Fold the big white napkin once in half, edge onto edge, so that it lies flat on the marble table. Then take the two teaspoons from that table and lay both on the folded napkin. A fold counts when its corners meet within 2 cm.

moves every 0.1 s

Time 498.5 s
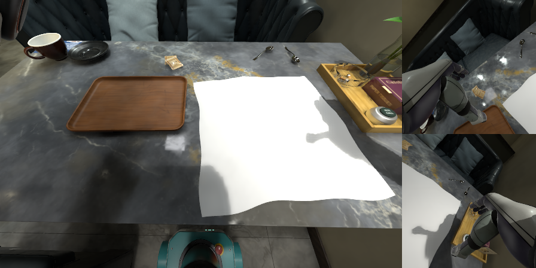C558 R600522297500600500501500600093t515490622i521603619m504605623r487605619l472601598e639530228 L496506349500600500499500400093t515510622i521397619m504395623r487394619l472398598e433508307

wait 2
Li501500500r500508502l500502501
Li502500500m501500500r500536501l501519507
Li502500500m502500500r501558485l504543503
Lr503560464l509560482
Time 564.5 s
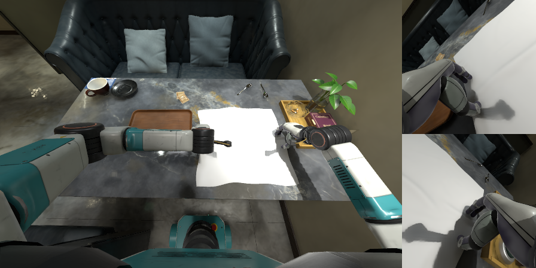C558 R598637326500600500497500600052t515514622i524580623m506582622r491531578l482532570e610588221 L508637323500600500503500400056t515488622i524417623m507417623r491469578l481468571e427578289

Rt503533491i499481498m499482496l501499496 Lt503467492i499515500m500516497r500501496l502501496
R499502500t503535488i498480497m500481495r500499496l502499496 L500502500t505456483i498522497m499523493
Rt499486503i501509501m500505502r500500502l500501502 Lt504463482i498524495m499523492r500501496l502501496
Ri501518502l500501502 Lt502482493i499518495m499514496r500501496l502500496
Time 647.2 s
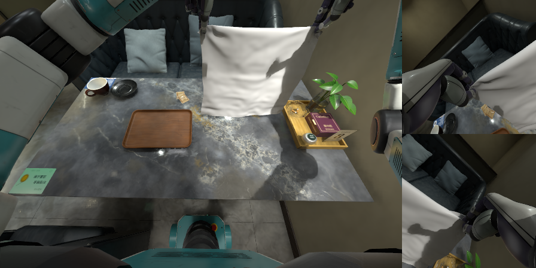C558 R596543376501598518501482598000t516540621i524552620m505551623r492528564l483531556e609555285 L506543375500598518499518402000t517459621i523443621m507446622r492472564l483469557e434531311

R500479518503500500500 L500479519503500500500
R500484513503501500500 L500484513
R500492508 L500492507
R499497503 L499498502501500500500
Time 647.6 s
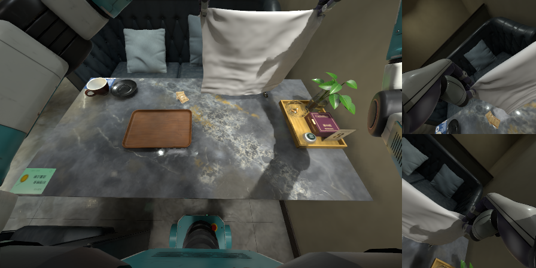C558 R596536383501598520501480598000t516540621i524552620m505551623r492528564l483531556e606550290 L506536382500598520499520402000t517459621i523443621m507446622r492472564l483469557e437527312

R499499500 L499500499
hold
hold
L500500500
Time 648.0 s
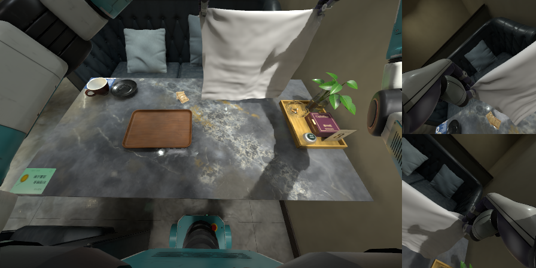C558 R596536383501598521502479598000t516540621i524552620m505551623r492528564l483531556e605550290 L506537382500598521499521402000t517459621i523443621m507446622r492472564l483469557e437527312

R501500498 L501499499
hold
hold
hold
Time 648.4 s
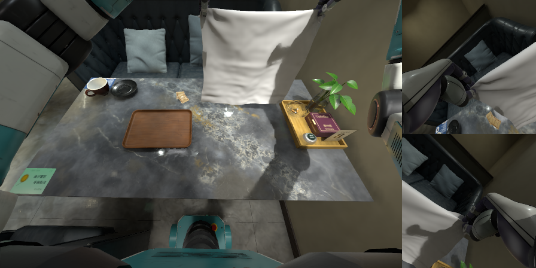C558 R596536383501598521502479598000t516540621i524552620m505551623r492528564l483531556e606550290 L506536382500598521499521402000t517459621i523443621m507446622r492472564l483469557e437527312

hold
hold
hold
hold
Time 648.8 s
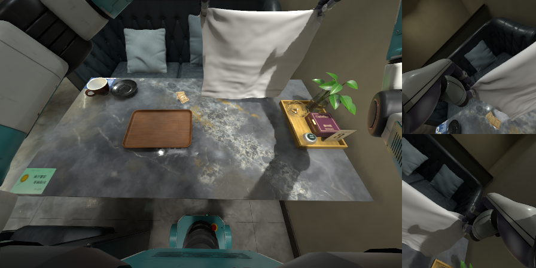C558 R596536383501598521502479598000t516540621i524552620m505551623r492528564l483531556e606550290 L506536382500598521499521402000t517459621i523443621m507446622r492472564l483469557e437527312

hold
hold
hold
hold
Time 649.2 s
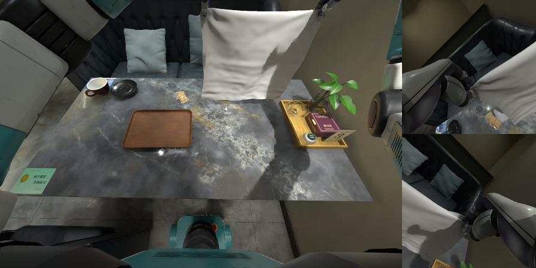C558 R596536383501598521502479598000t516540621i524552620m505551623r492528564l483531556e606550290 L506536382500598521499521402000t517459621i523443621m507446622r492472564l483469557e437527312

hold
hold
hold
R500500498 L500500499
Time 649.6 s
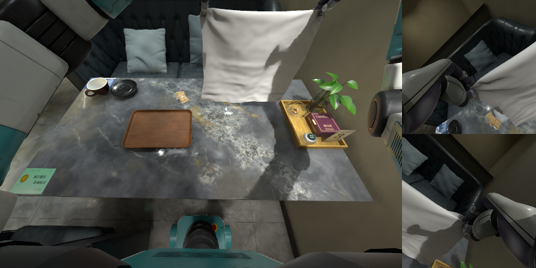C558 R596536383501598521502479598000t516540621i524552620m505551623r492528564l483531556e606550290 L506537382500598521499521402000t517459621i523443621m507446622r492472564l483469557e437527312

R500504495499500500500 L499505495499500500500
R500511491498500500500 L500511491498501500500
R501518486497500500500 L501518486496501500500
R501523480496500500500 L501522481496501500500
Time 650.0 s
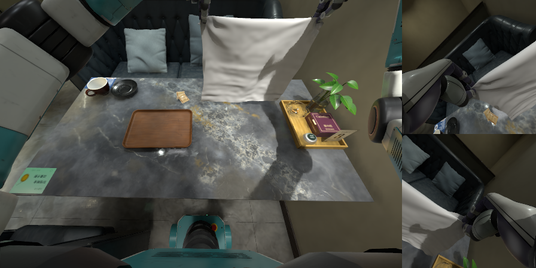C558 R596541379501598518502482598000t516540621i524552620m505551623r492528564l483531556e607553287 L506541378501598518498518402000t517459621i523443621m507446622r492472564l483469557e436530312

R500527476495500500500 L501527476496501500500e490514496
R499530473495500500500 L500530473495501500500e489515495
R499531471495500501500 L499531471495501500500e491517495
R499530470495500500500 L499531470495501501500e490518494
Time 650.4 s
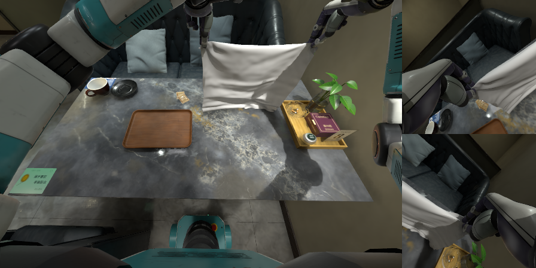C558 R596554367501599511502489599000t516540621i524552620m505551623r492528564l483531556e612562277 L506555366501599511496511401000t517459621i523443621m507446622r492472564l483469557e431538310

R499530470495499500500 L499530470495501501500
R499530470495499500500 L499529470495501500500
R500530470495500501500 L499529470495501500500
R500530470495500500500 L500529470495501500500
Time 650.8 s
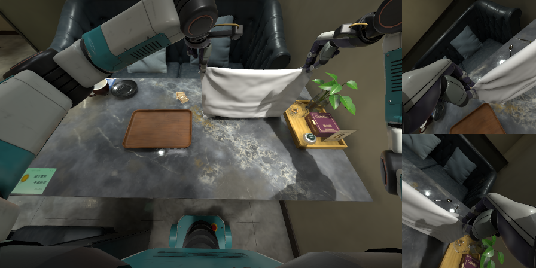C558 R596568354500600505501495600000t516540621i524552620m505551623r492528564l483531556e616569264 L506568353500600504495504400000t517459621i523443621m507446622r492472564l483469557e427546307

R500530470495500500500 L500530470495501501500
R499529470495500500500 L500530470495501501500
R499529470495500500500 L500530470495501500500e493515492
R500530470495500500500 L499530470496501500500
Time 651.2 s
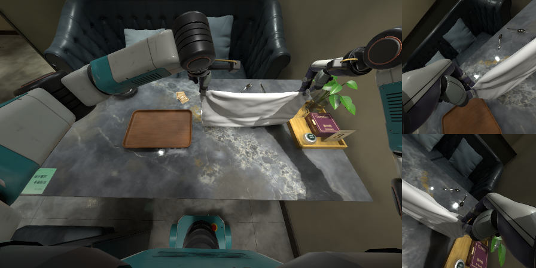C558 R595581340501600498501502600000t516540621i524552620m505551623r492528564l483531556e619574250 L506582340500600497493497400000t517459621i523443621m507446622r492472564l483469557e425554303

R500530470495500500500 L499529470496501500500
R499530470495500500500e499511469 L500529470495501500500
R499530469495500500500 L500530470495501501500
R499530470495500500500 L499529471495501501500
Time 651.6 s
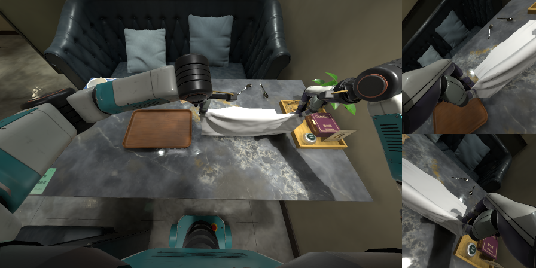C558 R595595327500600491501509600000t516540621i524552620m505551623r492528564l483531556e619578236 L506595326499600491492491401000t517459621i523443621m507446622r492472564l483469557e423562299

R500526474495500500500 L500526474495501500500
R500522478495500500500 L500522478495501500500
R500517484496500500500 L499517484496501500500
R500512489497500500500 L499511489497501500500
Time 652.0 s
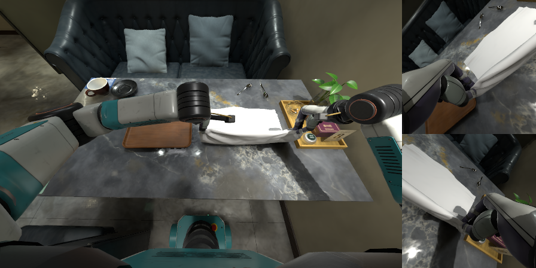C558 R595605317500599484501516599000t516540621i524552620m505551623r492528564l483531556e618580226 L506605316499599484491484402000t517459621i523443621m507446622r492472564l483469557e422568295

R500505494498500500500 L500505494
hold
L500500499
hold
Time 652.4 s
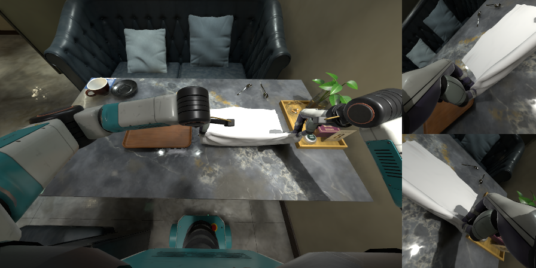C558 R595606315500598483501517598000t516540621i524552620m505551623r492528564l483531556e618580225 L506606315499598482490482402000t517459621i523443621m507446622r492472564l483469557e422569294

hold
L500499499
R500500500 L500499500
R499500501 L499499501
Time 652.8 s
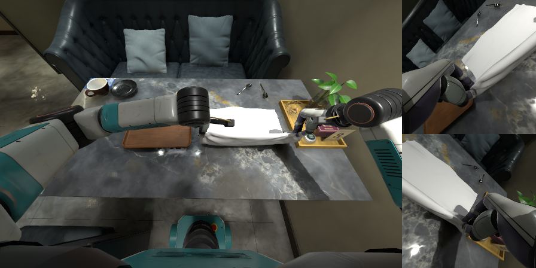C558 R595606315500598483501517598000t516540621i524552620m505551623r492528564l483531556e618580225 L506606315499598482490482402000t517459621i523443621m507446622r492472564l483469557e422569294

hold
hold
hold
hold
hold
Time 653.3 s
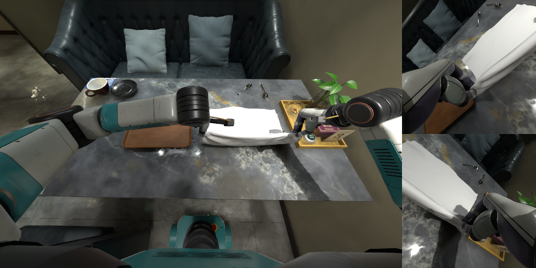C558 R595606316500598483501517598000t516540621i524552620m505551623r492528564l483531556e618580226 L505606315499598482490482402000t517459621i523443621m507446622r492472564l483469557e421569294

R502501505501500500500 L502501505501500500500
R503503512502500500500 L503502512502500500500
R504504521502500500500 L504504521502499500500e504495505
R505505527502501500500 L504506528503499500500
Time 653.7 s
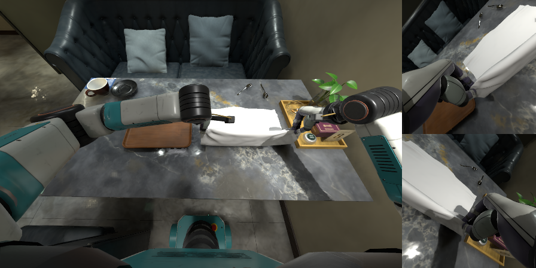C558 R596607321500599484501516599000t516540621i524552620m505551623r492528564l483531556e618581229 L506607320499599485491484402000t517459621i523443621m507446622r492472564l483469557e423568295

R506507532503501500500 L505507532503499500500
R506509533504500500500 L506508533503499499500
R505511533504500500500 L505510533503498499500
R504513532503500500500 L503513532503498500500
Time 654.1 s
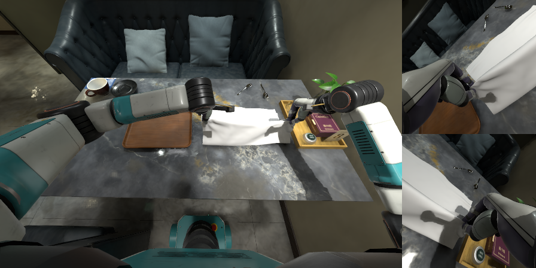C558 R599612336500599489502511599000t516540621i524552620m505551623r492528564l483531556e615583239 L509611335499599488493488401000t517459621i523443621m507446622r492472564l483469557e426567297

R503516531503500500500 L503516531503499500500e508500503
R502519529504500500500 L502519530504499500500e508501502
R501521527504500499500 L501522528504499499500e508504501
R500523526503501499500 L501524525503499499500
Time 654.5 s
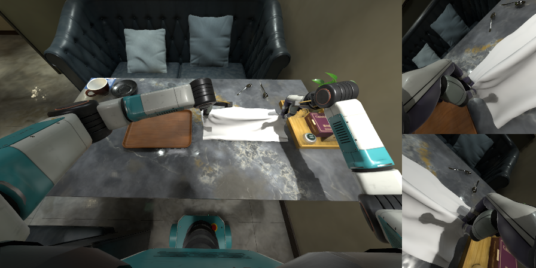C558 R600620349500600493502507600000t516540621i524552620m505551623r492528564l483531556e610585248 L510619348500600493494493400000t517459621i523443621m507446622r492472564l483469557e430568298

R500525525503501500500 L500526524503499500500
R501526523504500500500 L501526523503499500500
R501524519504500500500 L500524519504498499500
R500520515503500499500 L500521514504498499500
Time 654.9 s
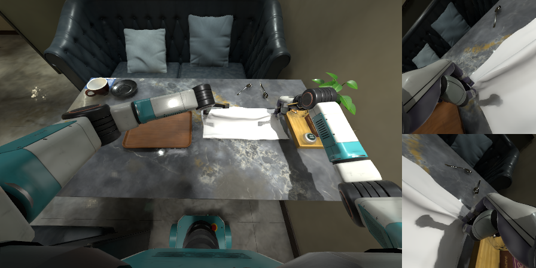C558 R600631359500600497502503600000t516540621i524552620m505551623r492528564l483531556e603588255 L510630359500600497496497400000t517459621i523443621m507446622r492472564l483469557e435571297

R500514510503500499500 L500515509
R500509505 L501508506502500500500
R501504501 L500503502
R500501500501500500500 L499501500
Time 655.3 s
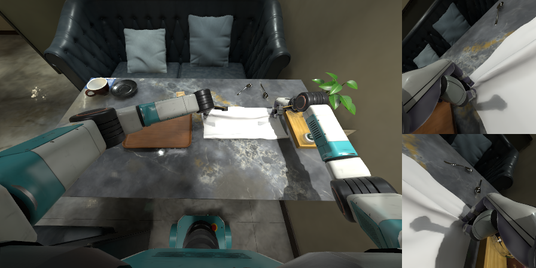C558 R600635362500600499502501600000t516540621i524552620m505551623r492528564l483531556e601589257 L510635362500600499497499400000t517459621i523443621m507446622r492472564l483469557e438573297

hold
hold
hold
hold
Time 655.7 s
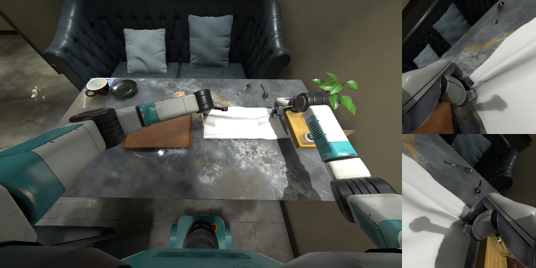C558 R600635362500600500502500600000t516540621i524552620m505551622r492528564l483531556e601589256 L510635362500600500497500400000t517459621i523443621m507446622r492472564l483469557e437573297

hold
hold
R500500500
R501500500
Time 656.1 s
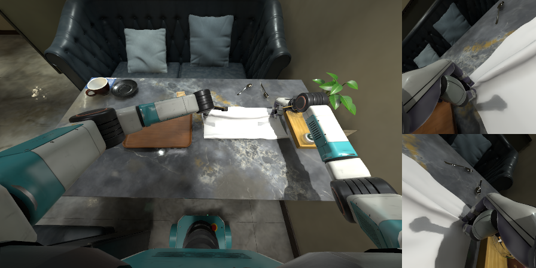C558 R600635362500600500502500600000t516540621i524552620m505551622r492528564l483531556e601589256 L510635362500600500497500400000t517459621i523443621m507446622r492472564l483469557e438573297

R500499500 L500499498
R499499501 L498499496
R497500501 L497500495
R497500501l500500501 L497500495
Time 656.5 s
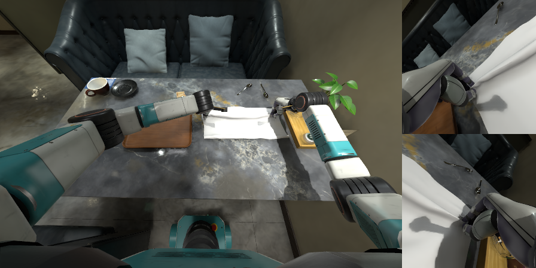C558 R600635363500600500502500600000t516540621i524552620m505551622r492528564l483531556e601589257 L510635361500600500497500400000t517459621i523443621m507446622r492472564l483469557e436573296

R498499502t500508497i499498499m501498498r499500502l500501504 L498500498500499500500t499495497i499503499m499502498r500500503l500500502
R499499503t500503500i500502501m501502500r499502509l500501510 L499500501t498501500i500499501m500497500r499498510l500500506
R500500503t499496501i500508502m501508500r499501508l500501512 L500500503500500500500t498509501i500493501m500491500r499499509l500499512
R500500503t499498501i500504501m500505500l500501506 L500499503t498507502i501495501m500493501r499498509l500499508
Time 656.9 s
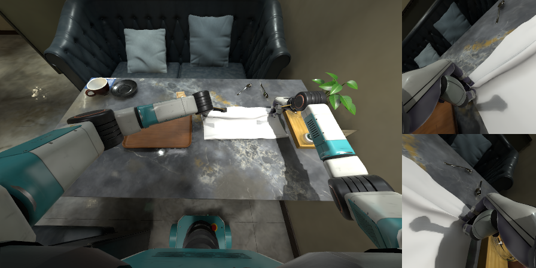C558 R599635364500600500502500600000t516540621i524555621m506554623r492530572l482531565e600589258 L509635361500600500498500400004t516461621i523441622m506443622r492470572l483469563e436574296

R500499503t499494500i500506501m500507500r500501503l500501502 L500499503t499509501i500494501m500493501r500498506l499499505
R500499503t499496500i500502500m500502500r500501503l500501502 L501499503t500502500i500499500m500498500r500499503l500499502
R500500503t499493500i500504501m500504500r500501503 L501499503t500504500i500496500m500496500l500499504
R500500503t500494500i500503501r500501503l500501502 L500499503t500501500i500499500m500499500
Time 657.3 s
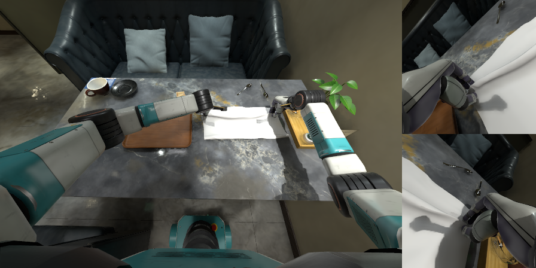C558 R599635365500600500502500600011t515534622i524560622m506560623r491531576l482532568e600589259 L509635362500600500497500400017t515468622i523436623m506436623r491469578l482468568e437573297

R500499503t500492500i500506501m500506500l500500503 L499500503t500504500i500496500m500496500l500500502
R500499503t500498500i500502500m500503500l500500503 L500500503t500502500i500499500m500498500l500500501
R500499503t500498500i500504500m500505500 L500499503t500505500i500495500m500495500e501496503
R500500503t501500500i500502500m500502500 L500499503t500502500i500498500m500499500
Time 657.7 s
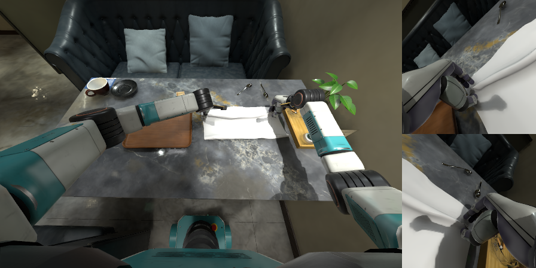C558 R599635367500600500502500600021t515529622i524564623m506565623r492531579l482532570e599588261 L509635364500600500497500400024t515472622i524433623m506432623r491469578l482468570e438572297

R500500503t500497500i500505500m500505500 L499499503t500505500i500496500m500496500
R500498502t500493500i500508500m500507500 L500499502t500507500i500494500m500494500
R500494502t500491500i500510500m500509500 L500495502t500510500i500491500m500490500
R500491503i500507500 L500491503t500508500i500492500m500492500
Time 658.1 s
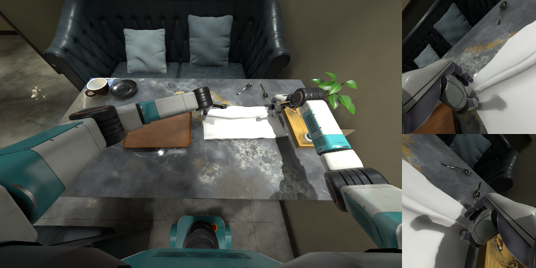C558 R599635368500600500502500600035t515523622i524573623m506573623r492531579l482532570e599588262 L509634365500600500497500400039t515479622i524426623m506425623r491469578l482468570e438572298

R499487503 L499487502
R499484501 L499485501
R500484500 L499484500
R500486500 L500485500
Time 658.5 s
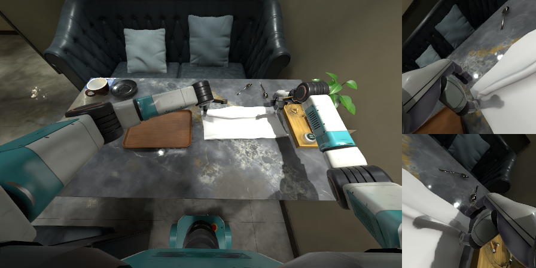C558 R599629369500600500502500600042t515519622i524576623m506576623r492531579l482532570e600586263 L509628366500600500498500400048t515484622i524421623m506421623r491469578l482468570e437570299

R500491499 L500491500
L501497499
hold
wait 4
L501500500
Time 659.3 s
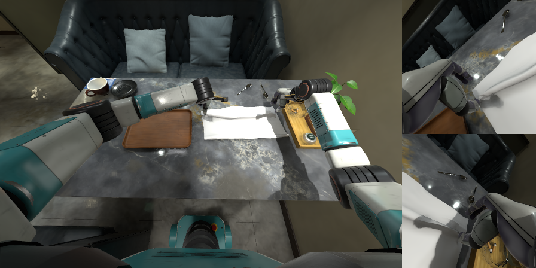C558 R599627369500600500502500600042t515519622i524576623m506576623r492531579l482532570e601586263 L509626366500600500498500400048t515484622i524421623m506421623r491469578l482468570e436569299

hold
hold
R500499499501500500500i500499500m500499500 L500500498501500500500t500498500
R500500495504500500500 L501500494504500500500t500497500i500504500m500504500
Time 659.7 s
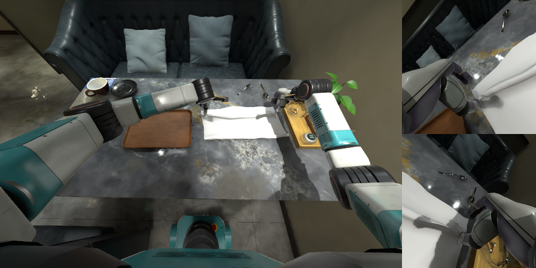C558 R599626368500600500502500600042t515519622i524576623m506576623r492531579l482532570e601586262 L510626365500600500497500400048t515484622i524421623m506421623r491469578l482468570e437569299

R499501489507500500500 L501501489507499500500t501494499i500502500m500503499r500500499
R499506486510499500500 L502506487510498500500t500499500i500501500m500501500
R499511487512498500500 L502512488512498500500t500501500i500501500m500501500e497512490
R499514492511498500500t500501500 L501514492511499500500t500497500i500504500m500504500r500500498l501500500e499511491
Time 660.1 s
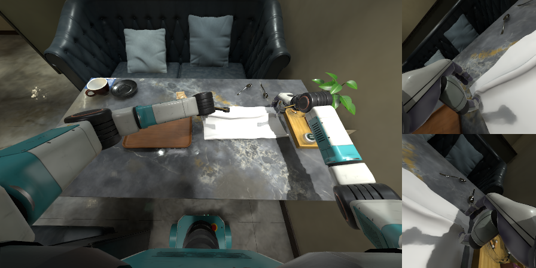C558 R599629364500599514501486599042t515519622i524576623m506575623r492531579l482532571e602590252 L510629361500599514500514401042t515481622i524423623m506423623r491469578l482468570e435574296

R499513496509499500500 L501513496509499500500t500501500i500501500m500501500r499500500l500500501e500510493
R500510498505500500500 L500510499505499500500t500497500i500501500m500501500r500500499e501507495
R500506500 L500506500t500501500i500499500m500499500r500500501
R500502504 L500502503r501500500
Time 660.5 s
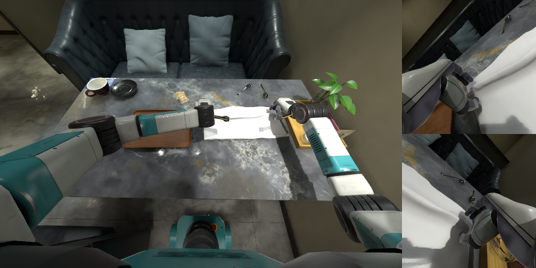C558 R599634363500597523500477597041t515520622i524576623m506575623r492531579l482532571e601593247 L510634361500597523501523403039t515479622i524425623m506425623r491469578l481468570e435577294

R499501506 L500501505
R500500509 L500499508r500500499
R500499511 L500499508
R500498512 L500498509
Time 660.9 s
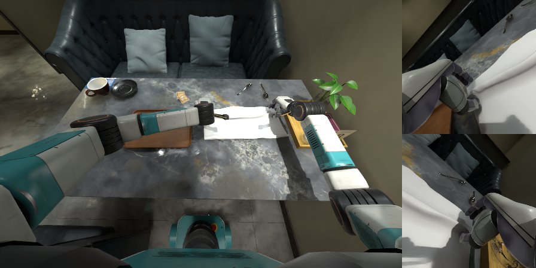C558 R599634367500597523500477597041t515520622i524576623m506575623r492531579l482532571e600592251 L510634364500597522501522403040t515480622i524425623m506425623r492469578l482468571e436576294

R500500512 L500499510
R501500512 L501500510
R501499512 L500500509
R500499512 L500499509
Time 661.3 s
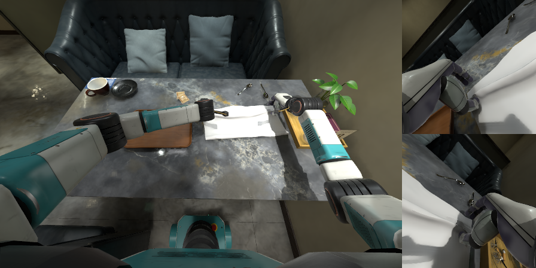C558 R599634373500597522500478597041t515520622i524576623m506575623r492531579l482532571e598591257 L511634368500597522500522403040t515480622i524425623m506425623r492469578l482468571e438575295

R499499512 L500499510
R500499512 L500499510
R500499512 L499499509
R499499512 L499500509
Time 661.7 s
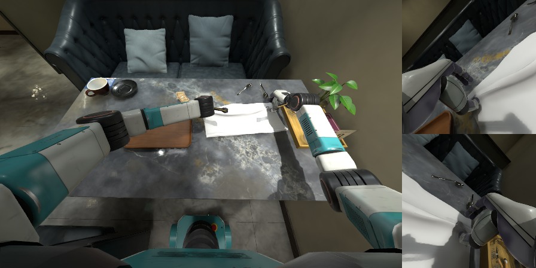C558 R599634378500597522500478597041t515520622i524576623m506575623r492531579l482532571e596589262 L511634372500597522500522403040t515480622i524425623m506425623r492469578l482468571e440575296

R499500512 L499500509e503495504
R500500510 L500499508
R500499508 L500499506
L500499503
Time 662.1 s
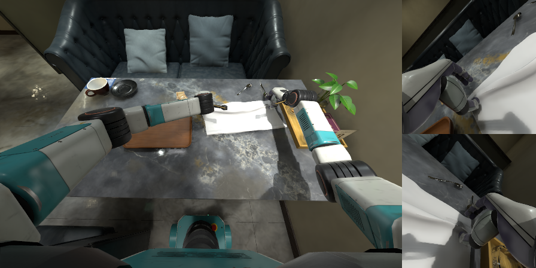C558 R599634383500597522500478597041t515520622i524576623m506575623r492531579l482532571e595588267 L510634376500597522501522403040t515480622i524425623m506425623r492469578l482468571e442573298

R500498501
R500495499 L500495500
R500490499 L500490500
R501485500 L500485500
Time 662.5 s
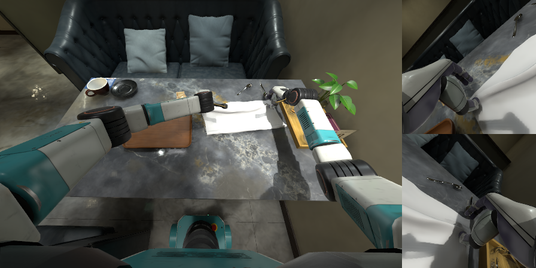C558 R598632383500597523500477597041t515520622i524576623m506575623r492531579l482532571e595587267 L510632376500597523501523403040t515480622i524425623m506425623r492469578l482468571e441572298

R500482500 L500483499
R500482500 L500482499
R500485499 L499484500
R500490500 L500490500
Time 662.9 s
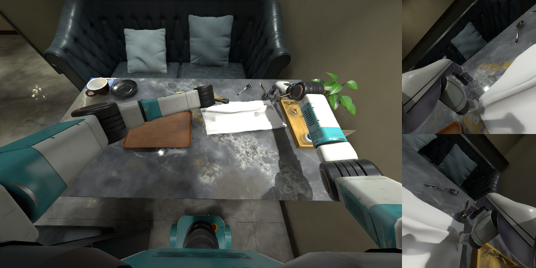C558 R599625383500597523500477597041t515520622i524576623m506575623r492531579l482532571e597586267 L510625376500597523501523403040t515480622i524425623m506425623r492469578l482468571e440570299

hold
hold
hold
R499501495498498500500t500496500i500504500m500504500 L504501495498499499500t500503500i500497500m500497500
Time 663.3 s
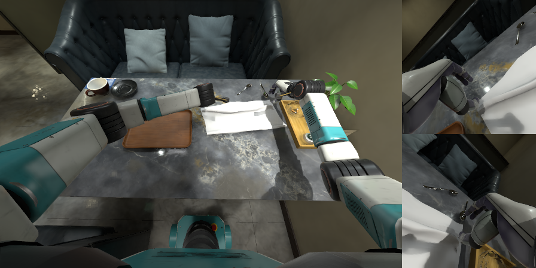C558 R599624383500598522500478598041t515520622i524576623m506575623r492531579l482532571e597586267 L511624376500598522501522402041t515480622i524425623m506425623r492469578l482468571e440570299

R499502490495496500500t500495500i500505500m500505500 L509502490496497499500
R499503486493495500500 L513502486494495500500i500498500e513500503
R499504483492494500500m500502500 L515502483492494500500e516499503
R499509485491493499500 L518505482491494499500
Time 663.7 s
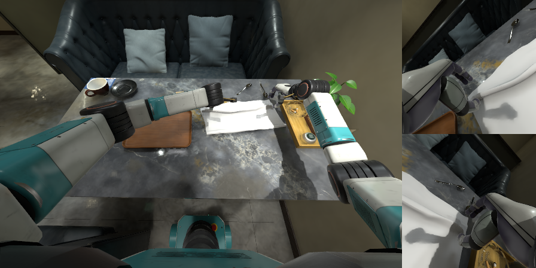C558 R598626376499599512491488599050t515515622i524580623m506580623r492531579l482532571e600585266 L516626369500599512509512401046t515483622i524422623m506422623r492469578l482468571e444570300

R499514489491493499500 L517509482492494499500
R499517494493494500500 L511514488493494500500
R499516498494496500500 L505518495494496500500
R499513500 L502518498497498500500
